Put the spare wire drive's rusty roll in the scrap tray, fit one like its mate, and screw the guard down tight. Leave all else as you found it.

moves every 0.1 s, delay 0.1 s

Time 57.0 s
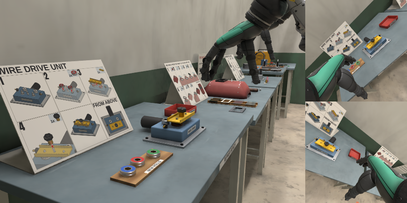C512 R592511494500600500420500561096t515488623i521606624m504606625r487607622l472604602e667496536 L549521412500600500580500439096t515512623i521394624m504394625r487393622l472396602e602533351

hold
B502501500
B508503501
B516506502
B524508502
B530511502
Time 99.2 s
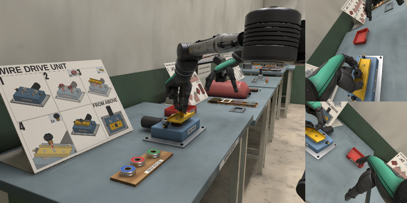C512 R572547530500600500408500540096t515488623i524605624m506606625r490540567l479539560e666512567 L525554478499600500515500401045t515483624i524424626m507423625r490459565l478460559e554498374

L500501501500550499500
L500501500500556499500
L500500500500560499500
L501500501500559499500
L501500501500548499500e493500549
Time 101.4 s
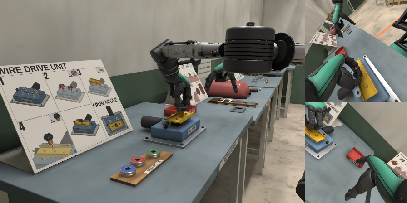C512 R572547530500600500408500540096t515488623i524605624m506606625r490540567l479539560e666513567 L525555478500600499456499410023t514472623i525434625m507433624r490460563l479460557e549504387

L500498500501450501500t507458479i495524491m498522490r500500497l500500498
L500498500501452500500t506462482i495522492m500519492r500500497l500500498
L499499501501453500500t506468487i496520494m501516494r500500497l500499498
L500499501500454500500t505472489i497517495m500514495l500499498
L500499500500454500500t504474491i498515496m501512496r500499498l500499498
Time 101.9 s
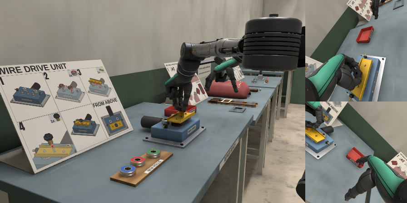C512 R572547530500600500408500540096t515488623i524605624m506606625r490540567l479539560e666512567 L525554478500600500542500409023t514472624i524434626m505435625r491460559l479460553e554501373

L500499501499451500500t503480493i498513496m501509496l500499498
L500499501499446500500t502483495i497511497m501508497
L500499501499442500500t502484495m500507497r499499499
L499499501499440500500t503484496i498510497e486492551
L500499500499440500500t504480494i498511496m500508497r499499499e489489557
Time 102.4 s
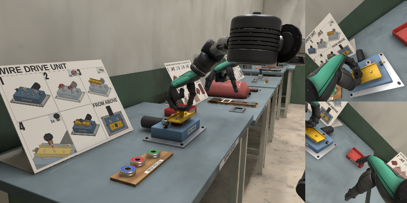C512 R572547530500600500408500540096t515488623i524605624m506606625r490540567l479539560e666512567 L525554478501600501598499480025t514474624i524434626m506434625r490459557l478458551e550499384

L500499500499440500500t505473491i498513495m500510496r500498499e493492558
L500499500498445500500t505470489i497515495m500512495e497493552
L501499501498455500500t506466486i497517494m499514494e502486543
L501500500498467500500t506465485i497518494m499515494e504484532
L500499499499479499500e505483521
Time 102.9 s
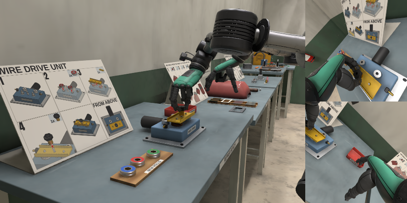C512 R572547530500600500408500540096t515488623i524605624m506606625r490540567l479539560e666512567 L525554478499600501574500567023t514473624i524435625m506435624r490457556l478458551e547494409

L500500499499488499500t505467487e503491512
Lt505470489i497518494m500514495e502495506
L500501499499498499500t504473490i497516494m500512495
Lt504476492i498515495m501510496
Lt503478493i498513496m501509497
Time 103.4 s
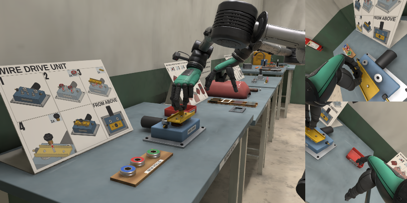C512 R572547530500600500408500540096t515488623i524605624m506606625r490540567l479539560e666512567 L525554478500600500563500578024t514473624i524434625m505435625r490457556l478458551e549490415

L500497500t503480494i498512496m501508497
L500491500t503480494e502491500
L501488500t503481494m500507497e503489500
L501487500i498511497e504487500
L501491499
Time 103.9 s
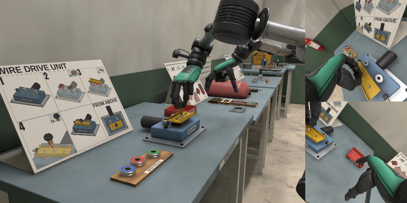C512 R572547530500600500408500540096t515488623i524605624m506606625r490540567l479539560e666512567 L525551478500600500563500578024t515474624i524434625m507434625r490457556l478458551e549487415

Lt502481495
L500499500
hold
hold
L492496494500509500500t502485496i498510497m500506498
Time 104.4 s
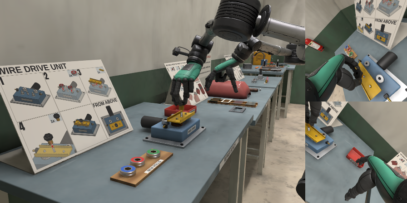C512 R572547530500600500408500540096t515488623i524605624m506606625r490540567l479539560e666512567 L525549478500600500563500578025t514474624i524434625m507434625r490457556l478458551e550485415

L481493488500520500500t502487497i498509498m500505499
L465494477501534500500t502489497i498508498m500504499
L454497469502546500500t502490498i498507498m500503499e504504432
L447499463502553501500t501491498e510512422
L447499463502555501500e515522426
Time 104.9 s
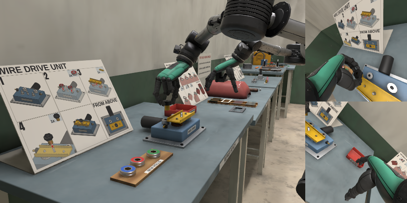C512 R572547530500600500408500540096t515488623i524605624m506606625r490540567l479539560e666512567 L509547468501600501594499533025t515474624i524434626m506434625r490457556l478458551e550485397

L450499466502551502500t501491498i499506498m500502499e517523441
L457504470502544502500e514521460
L467517479502532502500t501492498
L478533487502521502500
L489547493501511501500
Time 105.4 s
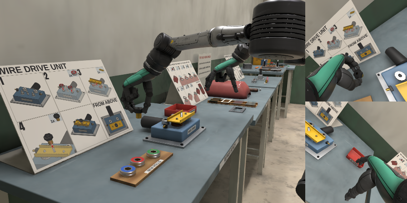C512 R572547530500600500408500540096t515488623i524605624m506606625r490540567l479539560e666512567 L488552453501600502591500459026t515475624i524434625m506434625r490457556l478458551e556495371

L496549497
L499539499
L501527500
L501516500
L501510500
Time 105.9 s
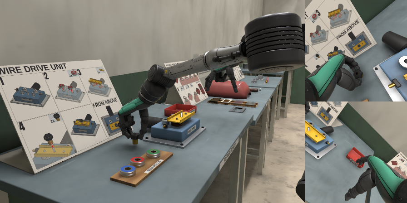C512 R572547530500600500408500540096t515488623i524605624m506606625r490540567l479539560e666512567 L486572452501600503588501453026t515475624i524434625m506434625r490457556l478458551e555501372

L501505500
hold
L500501500
hold
Lt500494499i499504499m500501500
Lt500498500i500501500
Lt500501500i500499500m500499500
Lt500501500i500499500m500499500
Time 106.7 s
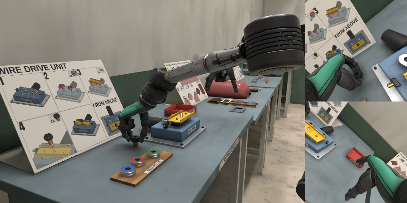C512 R572547530500600500408500540096t515488623i524605624m506606625r490540567l479539560e666512567 L486573452500600503588501453027t514475624i524434625m506434625r490457556l478458551e555502372

Lt500502500i500498500m500498500
Lt500502500i500497500m500497500
L500499500t500506500i500493500m500493500r500501501l500501501
Lt501511500i500488500m500488500r500501502l501502503
Lt501515500i500485500m500484500r500502506l500502505
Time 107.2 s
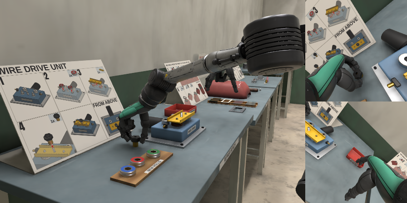C512 R572547530500600500408500540096t515488623i524605624m506606625r490540567l479539560e666512567 L486574452501600503588501453038t514480624i524427625m506428625r490458556l478459552e555502372

Li500487500m500487500r500501504l500501503
Ll500500502
Lr500502503l501500502
hold
Lr500501503l500500502
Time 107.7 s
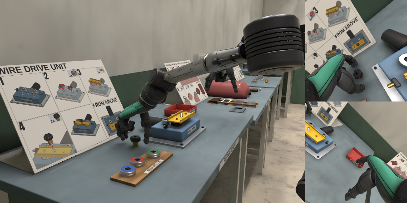C512 R572547530500600500408500540096t515488623i524605624m506606625r490540567l479539560e666512567 L486574452500600503588501453066t515494624i524412625m506413625r490460562l479461557e555502372

Ll500500502
L500499500r500499501
L500497500r500499501l500500502
L500486500r500499501
L501472500r500500501
L503455502
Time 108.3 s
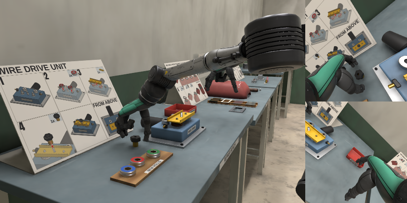C512 R572547530500600500408500540096t515488623i524605624m506606625r490540567l479539560e666512567 L486570452500600503588501453067t515494624i524412625m506413625r490460565l478461560e555502372

L507446504e504487495
L517455511
L529473519499501500500
L542491528
L551496535498500500500e496492510
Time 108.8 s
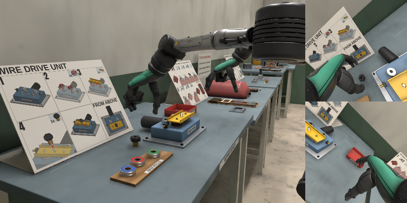C512 R573547530500600500408500540096t515488623i524605624m506606625r490540567l479539560e666512567 L495550458500600503588501453067t515494624i524412625m506413625r490460566l478461560e557497370

L557500538e493490516
L558502537e492488521
L549509532499500500500
L537516524
L520522513
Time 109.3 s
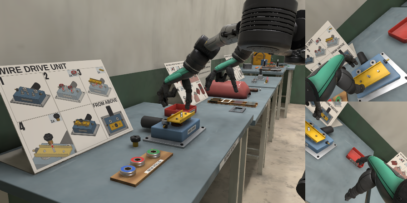C512 R573547530500600500408500540096t515488623i524605624m506606625r490540567l479539560e666512567 L522552476499600500588501453067t515494624i524412625m506413625r490460566l478461560e554492378

L507521504
L500516500
L500510499
L500505499
hold
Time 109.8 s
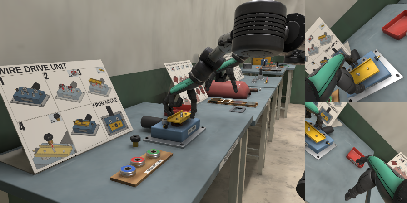C512 R572547530500600500408500540096t515488623i524605624m506606625r490540567l479539560e666512567 L525561478500600500588500453067t515494624i524412625m506413625r490460566l478461560e552494382

hold
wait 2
L500498500t500496500i500503500m500503500
Lt500491500i500509500m500508500
Lt500487500i500512500m500512500
L501498500t500495500i499502500m500502500
